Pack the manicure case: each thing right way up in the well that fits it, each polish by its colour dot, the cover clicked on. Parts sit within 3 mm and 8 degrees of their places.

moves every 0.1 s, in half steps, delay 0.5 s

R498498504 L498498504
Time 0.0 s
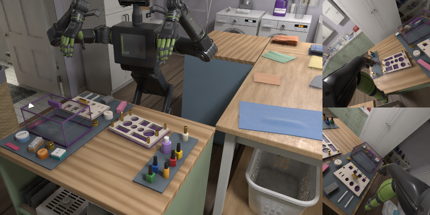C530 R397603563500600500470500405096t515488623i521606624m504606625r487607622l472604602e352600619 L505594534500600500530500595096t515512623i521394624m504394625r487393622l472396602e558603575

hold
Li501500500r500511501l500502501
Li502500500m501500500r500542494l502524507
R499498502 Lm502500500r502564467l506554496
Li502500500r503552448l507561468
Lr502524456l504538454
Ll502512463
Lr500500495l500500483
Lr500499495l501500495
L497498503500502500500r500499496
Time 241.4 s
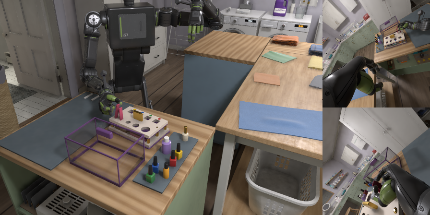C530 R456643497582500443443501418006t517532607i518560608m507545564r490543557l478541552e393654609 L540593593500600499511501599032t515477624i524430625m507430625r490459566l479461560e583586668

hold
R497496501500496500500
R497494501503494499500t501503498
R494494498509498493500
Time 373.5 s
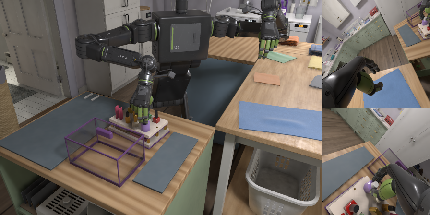C530 R487645477500600499478499402025t515526625i524565625m507566625r490542557l478541551e420586528 L612593533500600499515501599032t515477624i524430625m507430625r490459566l479461560e658586606

R499488502r500499503l501499503
R499482502
R499474502
R501468503
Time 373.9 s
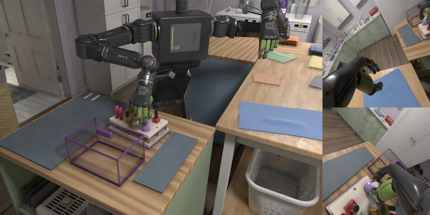C530 R487645477500600499478499402030t515524624i524568625m506569625r490541563l478540557e420586528 L612593533500600499515501599032t515477624i524430625m507430625r490459566l479461560e658586606

R501466503
R498470504
R497476501
R497484501
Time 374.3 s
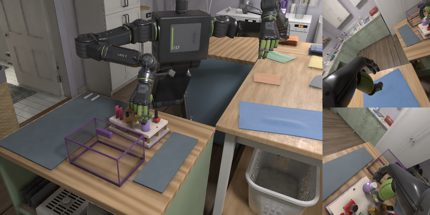C530 R487642477500600499478499402029t515525625i524569625m506569625r490540566l479539560e420585528 L612593533500600499515501599032t515477624i524430625m507430625r490459566l479461560e658586606

hold
R499496502
hold
hold
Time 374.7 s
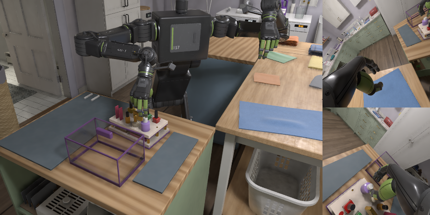C530 R487636477500600499478499402029t515525625i524569625m506569625r490540566l479539560e420583529 L612593533500600499515501599032t515477624i524430625m507430625r490459566l479461560e658586606

R494494498
R490492494500502500500t500499500i500501501
R484488487500504500500
R478484480500506500500i500501500m500501500
R470480473500506500500
R462480465500508500500
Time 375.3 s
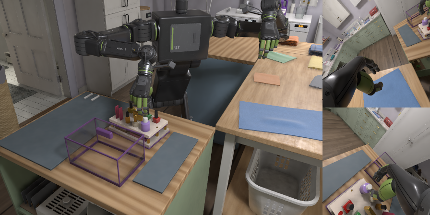C530 R487634477500600499478499402029t515525625i524569625m506569625r490540566l479539560e420582529 L612593533500600499515501599032t515477624i524430625m507430625r490459566l479461560e658586606

R453480457500510500500i500501500m500501500
R448480453500512500500t500499500e496490505
R445486449498514499500e499490502
R442492446498514499500i500501500m500501500
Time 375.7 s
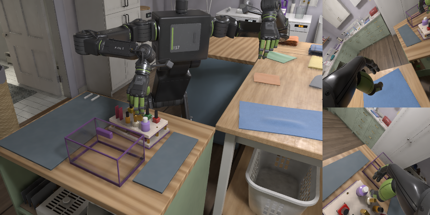C530 R483632474500600499475499403030t515524625i524570626m506569625r490540566l479539560e419582530 L612593533500600499515501599032t515477624i524430625m507430625r490459566l479461560e658586606

R442494446500514500500
R445494449499514502500
R451496456499512502500
R457498463498510499500
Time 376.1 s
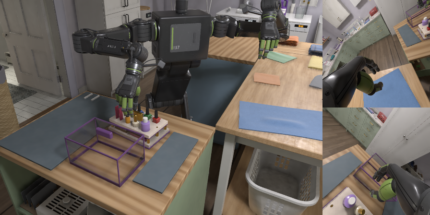C530 R474628464500600500468500405032t515524625i524570625m507570625r490540566l479539560e417581531 L612593533500600499515501599032t515477624i524430625m507430625r490459566l479461560e658586606

R466504471498506499500
R474510479499504502500
R486514488499502502500
R494512493
